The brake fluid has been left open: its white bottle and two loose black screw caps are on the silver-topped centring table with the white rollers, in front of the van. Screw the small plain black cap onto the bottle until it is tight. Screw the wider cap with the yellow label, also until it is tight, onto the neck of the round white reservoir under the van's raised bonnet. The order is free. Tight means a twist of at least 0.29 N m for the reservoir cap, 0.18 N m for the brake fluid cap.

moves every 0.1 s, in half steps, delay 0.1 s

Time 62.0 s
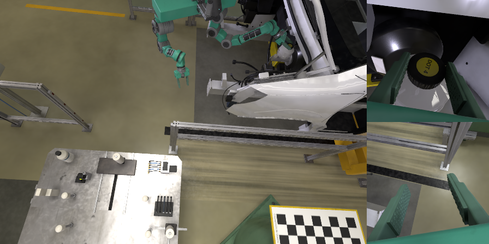C567 R523817460519587454408500462062e480813562 L739766532582537456453500412057e626810586

hold
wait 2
L497502499500500500515
L497502499500500500513
hold
hold
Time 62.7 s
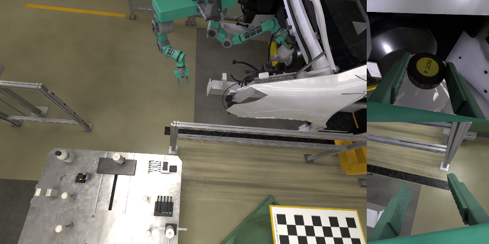C567 R523817460519587454408500462062e480813562 L739766532579537451447500415057e627810587

hold
hold
hold
L501500502
L501500502500496500500
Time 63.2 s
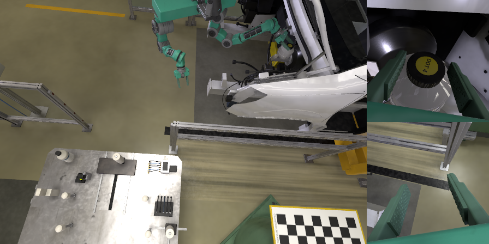C567 R523817460519587454408500462062e479813562 L738766532579537451447500415070e626810587

L502500503500484500500
L502500503500468500500
L503502505501448502500
L503502508501432502500
L504500509500424500500
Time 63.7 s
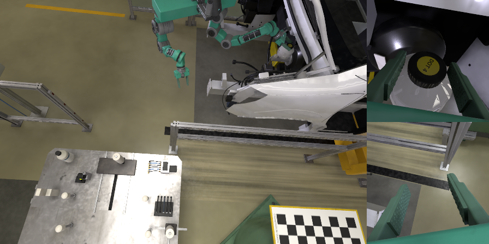C567 R523817460519587454408500462062e479813562 L739767534590538478476500403070e625810581

L500498510499422498500
L500498510500422500500
L498498511500420500500
L497496509500420500500
L494498509502422499500
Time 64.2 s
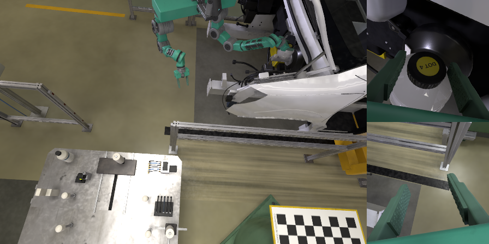C567 R523817460519587454408500462062e479813562 L739767536585538536539500408070e630799565

L492498510502424499500
L491500508500426500500
L493498507500438500500
L495496503500454500500
L497498502500474500500
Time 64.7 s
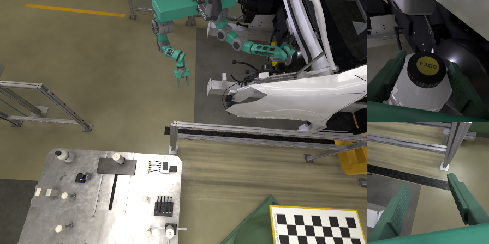C567 R523817459519587454408500462062e479813562 L737766538554537576581500442070e641779551

hold
hold
hold
hold
L500500500500500500475
hold
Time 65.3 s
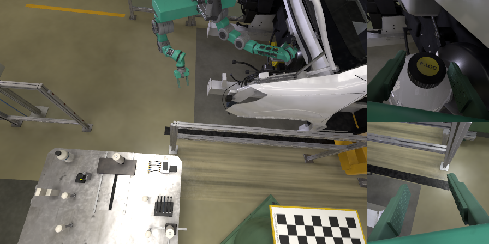C567 R523817460519587454408500462062e480813562 L737766538550538578584500446070e642776550

hold
hold
hold
hold
hold
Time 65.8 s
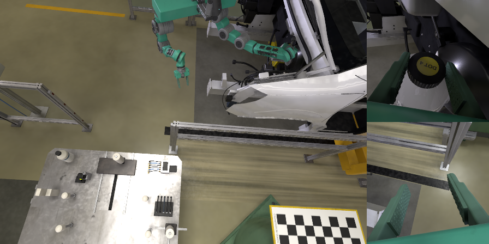C567 R523817460519587454408500462062e480813562 L737766538550538578584500446057e642776550

hold
L500502500500508500500
L502502499500518500500
L503502498500536500500
L507504495500550500500
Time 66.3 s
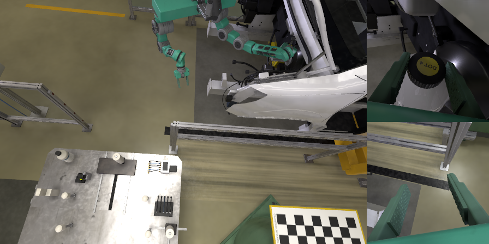C567 R523817460519587454408500462062e479813562 L737766537559538572578500437056e640782553

L505504494500562500500
L505504494500566500500
L505504494500566500500
L504504492500566500500
L504504492500566500500
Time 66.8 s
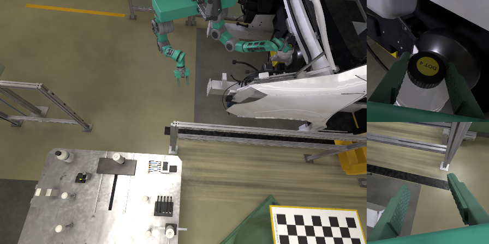C567 R523817460519587454408500462062e480813561 L739766536587538531534500406056e628800567

Re500498500 L503502491500564500500e476548560
L503502491500566500500e480540560
Re500498500 L500502490500566500500e488532557
L500502490500566500500
L499502491500566500500
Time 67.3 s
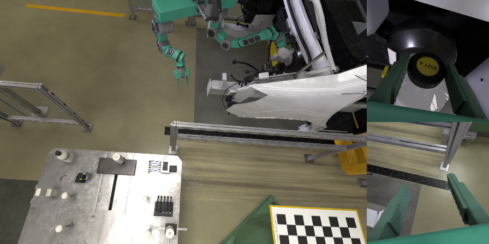C567 R523817460519587454408500462062e479813562 L739766534591538482480500402056e624809580

L499502491500560500500
L497502492500550500500
L498502494500534500500
hold
hold
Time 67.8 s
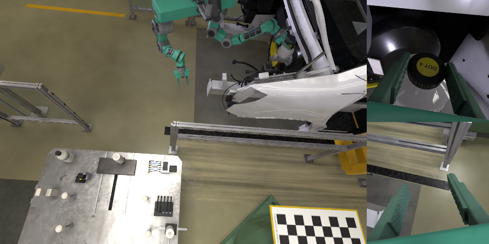C567 R523817459519587454408500462062e479813562 L739766532582537456452500412057e625809586

L496502498
hold
L496502498500514500519
hold
hold
hold
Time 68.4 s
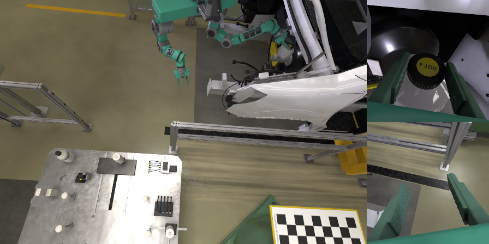C567 R523817459519587454408500462062e479813562 L739766532581537455452500412057e625810587

hold
hold
hold
hold
L498500501
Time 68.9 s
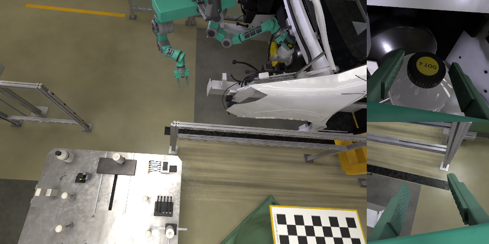C567 R523817460519587454408500462062e479813562 L738766532579537451447500415076e626809587

L492498506500500500500
L482494512498498501500
L461488522498498504500
L444482531496496505500
L424472535498490508500
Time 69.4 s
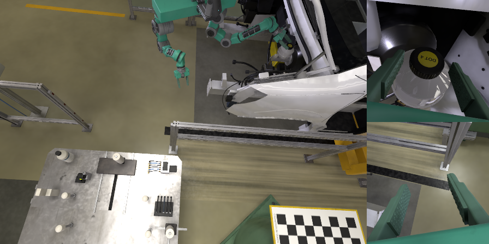C567 R523817460519587454408500462062e479813562 L732764536579538452448498414076e622810589

L410468535502484511500
L403460528507478514500
L401460522510474518500
L411460515511472517500
L426466512511474512500
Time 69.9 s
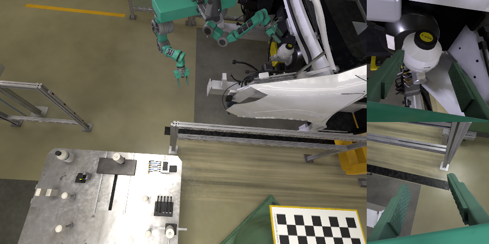C567 R523817460519587454408500462062e479813562 L709755543581548468465497407076e616806587

L445476508508480509500
L465484505505486507500
L482492502
hold
hold
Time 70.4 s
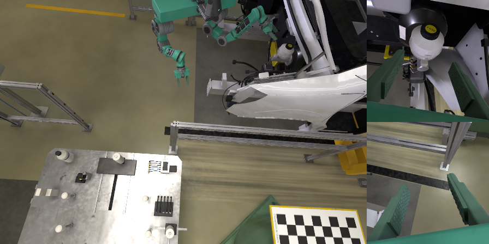C567 R523817460519587454408500462062e479813562 L701752544582553478475500403076e615802583

hold
hold
hold
hold
hold
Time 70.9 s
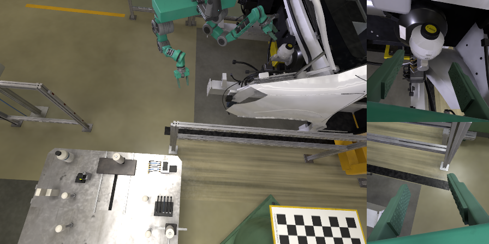C567 R523817460519587454408500462062e479813562 L701752544582553478475500403076e615802583

hold
hold
hold
hold
hold
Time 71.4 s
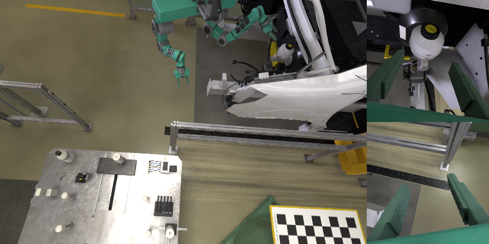C567 R523817460519587454408500462062e479813562 L701752544582553478475500403076e615802583

done
